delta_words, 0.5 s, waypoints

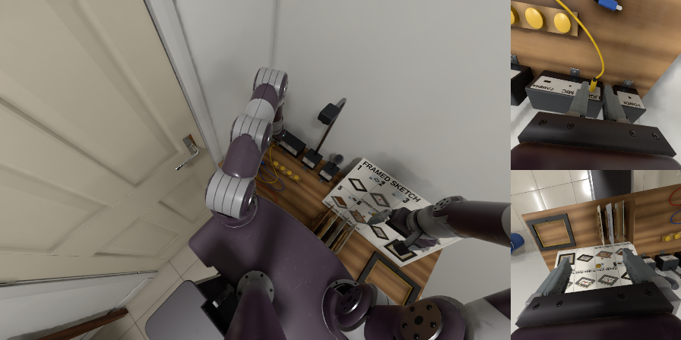R 403 595 81, 0 100 0, -74 0 67, 94. L 111 838 594, 14 98 16, -75 0 66, 28. Base. Camera 928, 0 90 44, 100 0 0

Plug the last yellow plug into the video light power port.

R right 0 tipaway 0 L left 59 up 12 near 30 ccw 33 B500500500
